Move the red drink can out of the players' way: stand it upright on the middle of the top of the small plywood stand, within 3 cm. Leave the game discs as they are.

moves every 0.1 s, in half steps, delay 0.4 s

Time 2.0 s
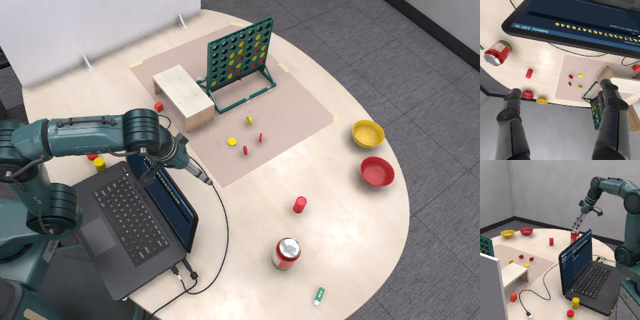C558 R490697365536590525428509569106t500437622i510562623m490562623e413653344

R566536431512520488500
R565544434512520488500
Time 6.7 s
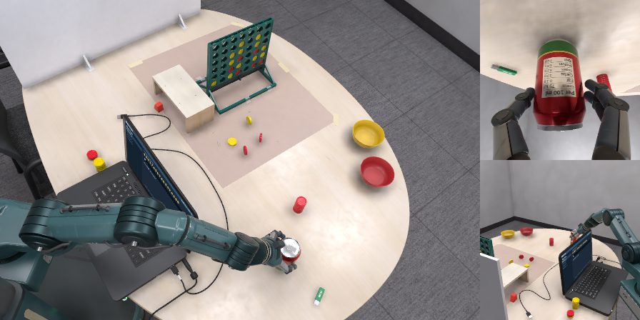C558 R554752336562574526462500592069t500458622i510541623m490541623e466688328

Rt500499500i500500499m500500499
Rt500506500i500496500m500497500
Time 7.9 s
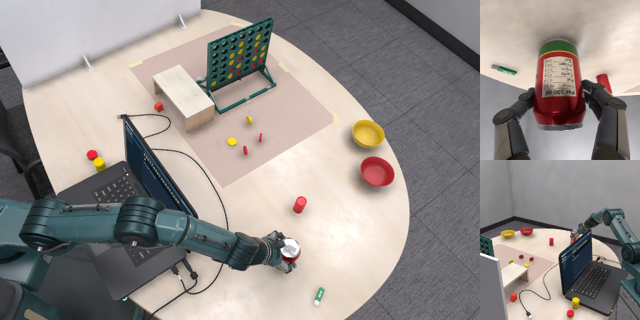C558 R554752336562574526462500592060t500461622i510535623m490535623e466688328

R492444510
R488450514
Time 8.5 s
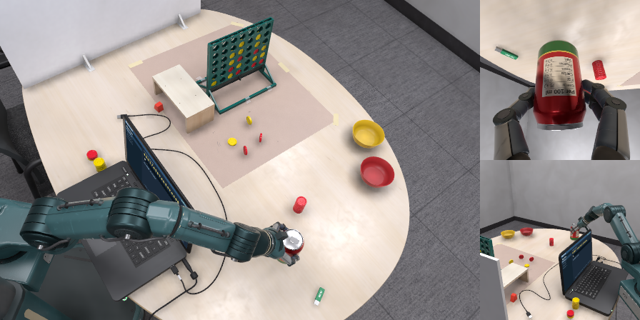C558 R554738337562574525462500592060t500461622i510535623m490535623e463683329

hold
hold
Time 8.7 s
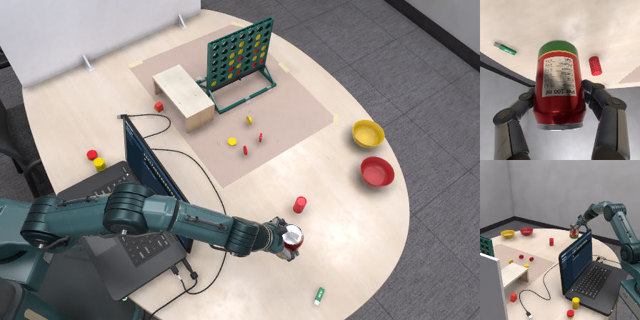C558 R553735339562574525462500592060t500461622i510536623m490535623e462680330

R497496502
R492494507
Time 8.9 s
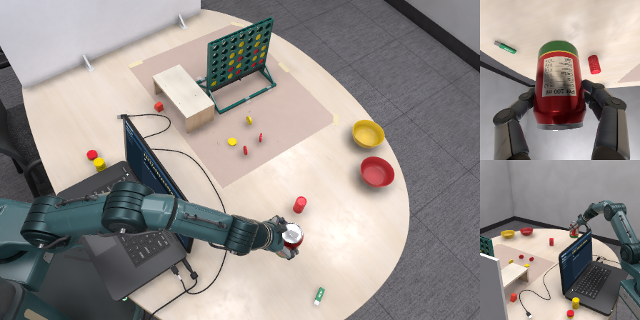C558 R552734339562574525462500592060t500461622i510536623m490535623e461679331

R488490512500498500500
R484482524
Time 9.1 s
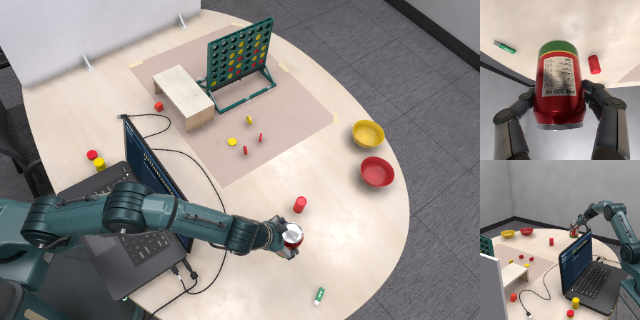C558 R553734339562574525462500592060t500461622i510535623m490535623e461679331

R479474535500498500500
R468468549500496500500
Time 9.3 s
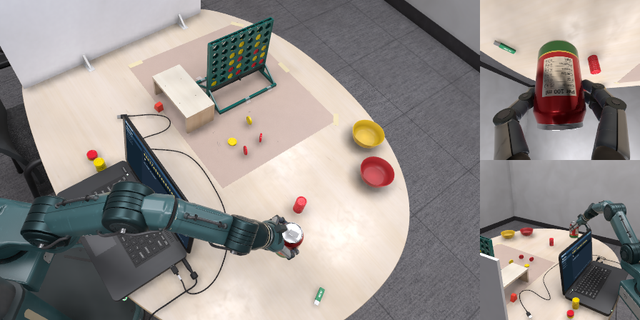C558 R552734339562574525462500592060t500461622i510535623m490535623e461679331

R460464558500494500500
R454458571500492500500
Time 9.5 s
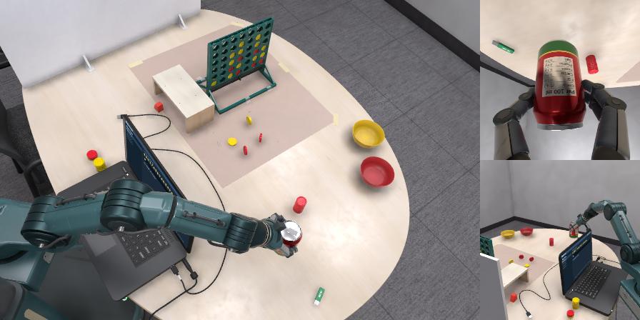C558 R551733341562574526461500592060t500461622i510535623m490535623e461678331

R452452579500490500500
R447454584500488500500
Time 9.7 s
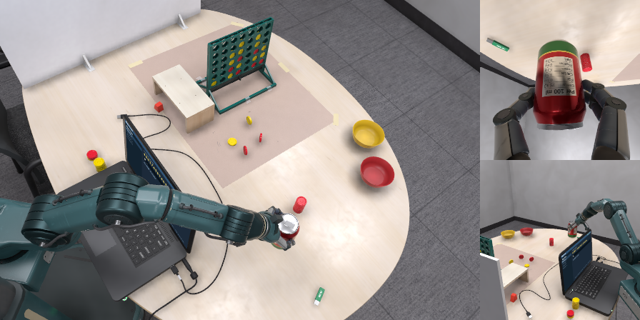C558 R549730345561574527460500592060t500461622i510535623m490535623e459676333

R446458585500488500500
R444466586500488500500
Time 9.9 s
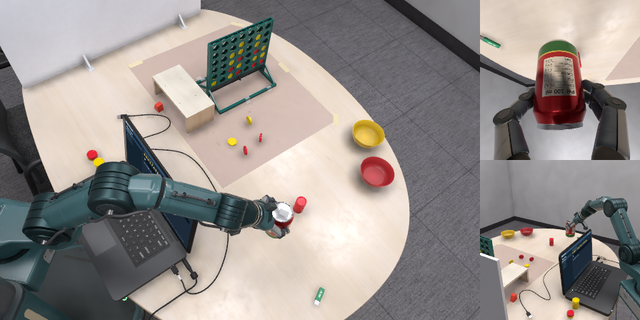C558 R544727352561574528458500591060t500461622i510535623m490535623e455671336

R445472588500488500500
R444478591500488500500
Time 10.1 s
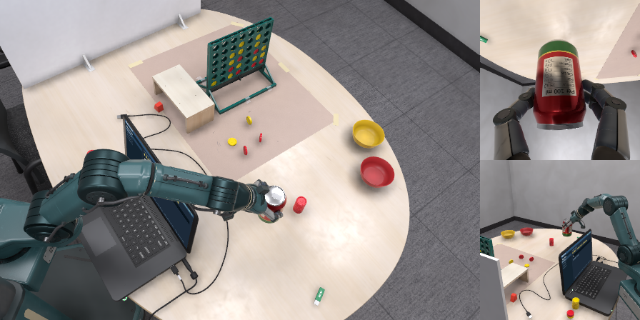C558 R539721361560574530455500589060t500461622i510535623m490535623e451667341

R444482591501486502500
R443482589501486502500
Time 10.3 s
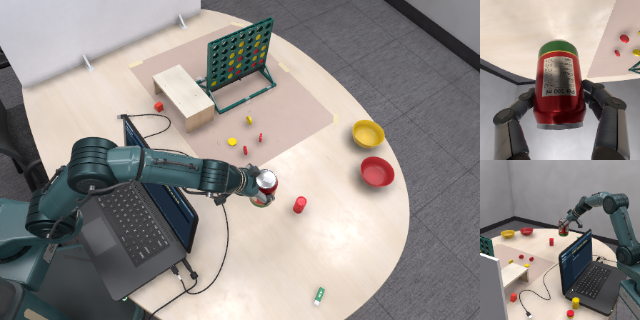C558 R534717370559574533451500587060t500461622i510535623m490535623e446664345

R444484591500486500500
R444486593500486500500
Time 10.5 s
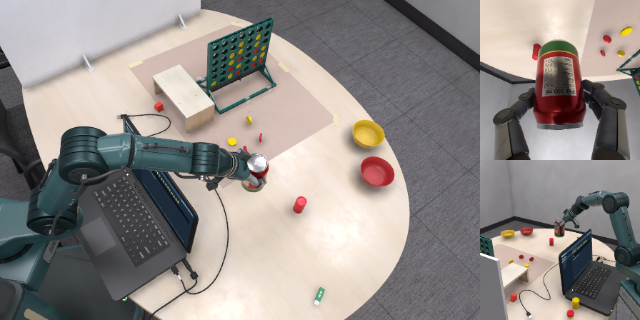C558 R528715380557574536447500585060t500461622i510535623m490535623e441661349

R444490593500486500500
R444488591500486500500
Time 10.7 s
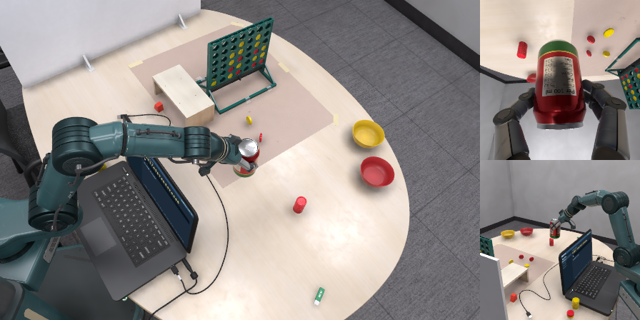C558 R522714390555574539443500582060t500461622i510535623m490535623e437660352

R444488586500486500500
R442490587500486500500
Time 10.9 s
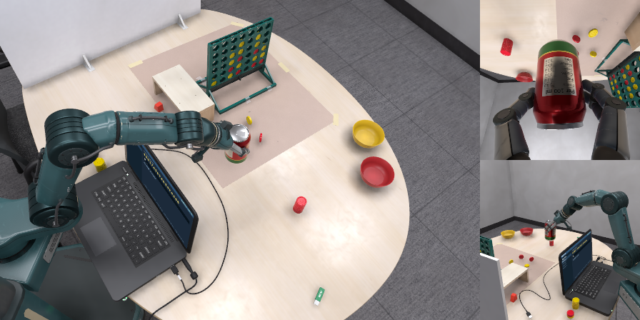C558 R516712400553574541438500579060t500461622i510535623m490535623e434659356

R440494591502488499500
R442496590502488499500
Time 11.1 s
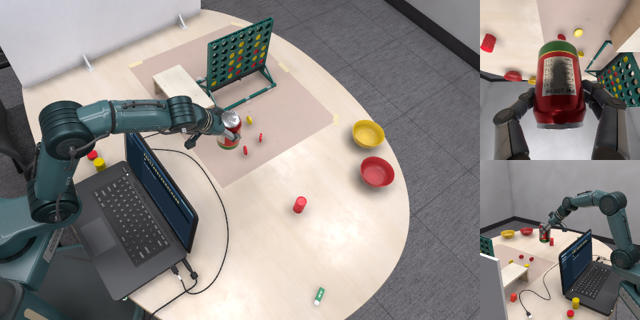C558 R510711410551574544434500576060t500461622i510535623m490535623e431658360

R442496587500488500500
R444498586500488500500
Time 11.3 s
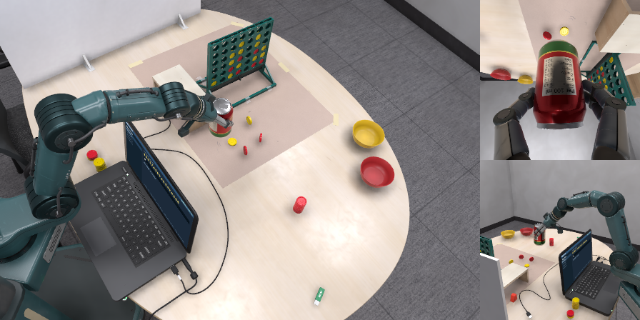C558 R504711420548574546431500572060t500461622i510535623m490535623e429658364

R444502586502490499500
R442510587502490499500
